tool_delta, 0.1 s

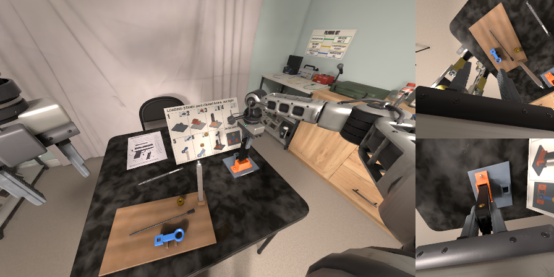R 171 401 476, -1 100 0, -39 0 92, 21. L -239 194 135, 0 100 0, 56 0 83, 50. Base. Camera 1283, 0 61 79, 100 0 0

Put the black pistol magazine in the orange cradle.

R500500502500500500479 L500500500 B500500500
